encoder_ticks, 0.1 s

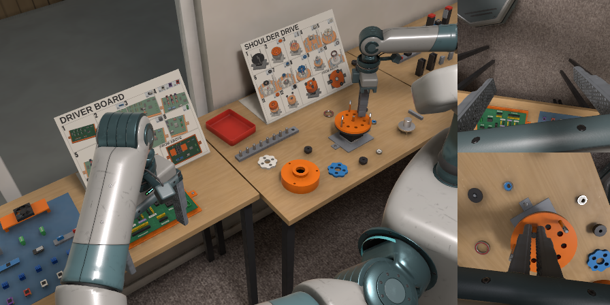R joints 110 84 -114 113 90 -86 -6, 458 -532 100, 0 -1 -100, -56 83 -1, 9. L joints 122 64 -88 116 117 -111 58, 447 364 358, 0 0 -100, 0 100 0, 128. Torso joints 635. Base. Camera -40 654 1046, 51 -54 -66, -77 -63 -8
3302,3004,754,3335,3073,1071,1985,9,3433,2777,1049,3373,3384,790,2705,128,635,0,0,2048

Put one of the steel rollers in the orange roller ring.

3300,3004,753,3335,3072,1074,1985,19,3433,2777,1049,3373,3384,790,2705,128,635,0,0,2048
